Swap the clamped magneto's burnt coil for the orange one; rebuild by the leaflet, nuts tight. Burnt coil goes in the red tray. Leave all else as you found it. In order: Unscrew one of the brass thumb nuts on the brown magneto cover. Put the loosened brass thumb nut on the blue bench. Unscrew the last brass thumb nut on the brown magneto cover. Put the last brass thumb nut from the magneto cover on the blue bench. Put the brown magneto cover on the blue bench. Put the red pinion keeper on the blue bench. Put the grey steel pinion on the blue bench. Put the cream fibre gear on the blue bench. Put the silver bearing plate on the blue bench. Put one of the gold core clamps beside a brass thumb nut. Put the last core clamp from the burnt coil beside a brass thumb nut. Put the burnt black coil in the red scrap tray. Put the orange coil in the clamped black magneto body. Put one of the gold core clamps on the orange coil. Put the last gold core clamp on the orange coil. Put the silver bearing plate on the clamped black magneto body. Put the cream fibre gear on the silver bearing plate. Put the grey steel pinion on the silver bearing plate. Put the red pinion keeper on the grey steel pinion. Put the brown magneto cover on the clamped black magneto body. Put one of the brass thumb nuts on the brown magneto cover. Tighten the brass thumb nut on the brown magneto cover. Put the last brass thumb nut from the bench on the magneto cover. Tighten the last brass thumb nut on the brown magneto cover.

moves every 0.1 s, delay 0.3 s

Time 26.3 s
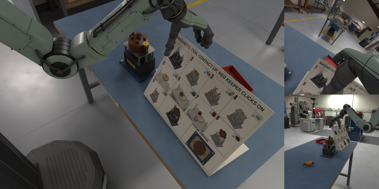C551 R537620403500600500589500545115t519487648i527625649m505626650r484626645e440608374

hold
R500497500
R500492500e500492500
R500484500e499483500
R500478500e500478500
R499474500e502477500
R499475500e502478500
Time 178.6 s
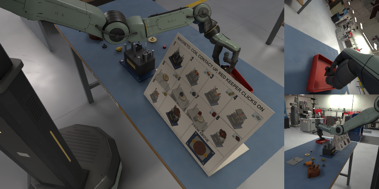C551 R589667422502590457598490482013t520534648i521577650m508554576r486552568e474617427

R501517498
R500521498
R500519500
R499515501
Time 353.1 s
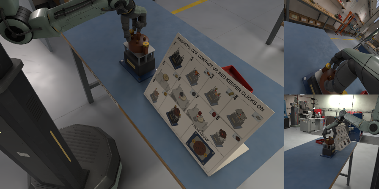C551 R489639451500600500542500591055t519519648i531596650m508591649r486549580e398600408

R513501482m500497499
R528500483
R530501490m498487498
R513500503m499488498
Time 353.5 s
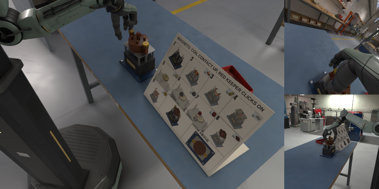C551 R480639453501600500542500591056t519519648i530591650m509597651r486549580e390601406

R490500514i498492499m500498499
R474499513i500494499m500502500
R472500505i500498500
R490501492i500501500
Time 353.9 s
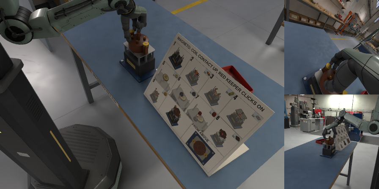C551 R489639451500600500542500591055t519519648i531596650m508590649r486549580e398600408

R513500482
R528500483i500501500
R530501490m498487499
R512501503m500488498
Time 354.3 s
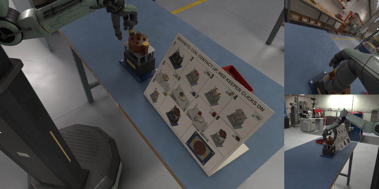C551 R480639453501600500542500591056t519519648i530591650m509598650r486549580e390601406

R490500514i498492500m500498500
R475499513i499494500m500502500
R472499505i500497500
R490501492i500501500
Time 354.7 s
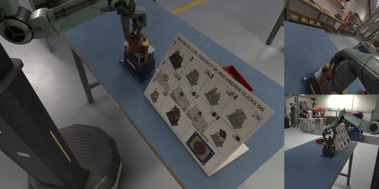C551 R489639451500600500542500591055t519519648i531596650m508590649r486549580e398600408

R513501482i501502500
R528500483
R531501490m498487499
R514500503i498496500m499487499
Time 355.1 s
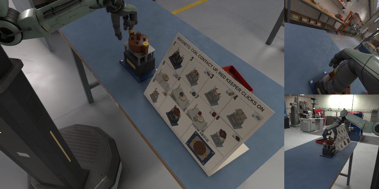C551 R480639453501600500542500591056t519519648i530591650m509598650r486549580e390601406

R491499514i497492500m500497500
R474499513m500502500
R472500505
R490501492i500501500
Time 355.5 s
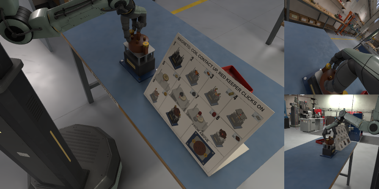C551 R489639451500600500542500591054t519519648i531595650m508591650r486549580e398600408

R513500482
R528500483m499494499
R532501489m497488499
R515500503m498487498
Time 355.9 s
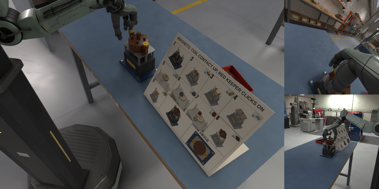C551 R480639454501600500542500591055t519519648i530592650m508595650r486549580e390601406

R494499514i497491499m500497499
R489499512i499496499m500501500
Ri500499500
R500500501m500502501
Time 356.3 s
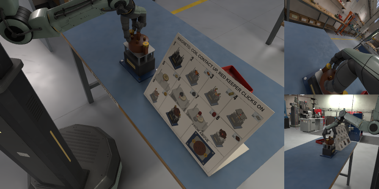C551 R489639451500600500542500591055t519519648i531595650m508591650r486549580e398600408

R501500501
R501500500
hold
hold
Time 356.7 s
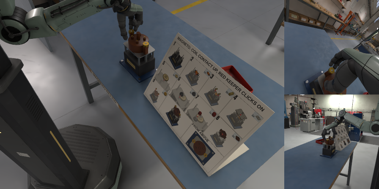C551 R486639454500600500543500590054t519519648i530592650m508592650r486549580e395600408

R500497500
R501489500
R501478500
R500466500
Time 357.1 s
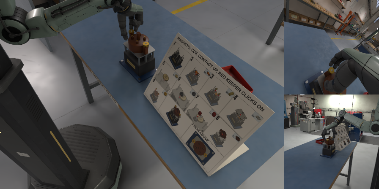C551 R486639454500600500543500591054t519519648i530592650m508592650r486549580e395600407

R499458500
R500461500
R500471500
R500485500
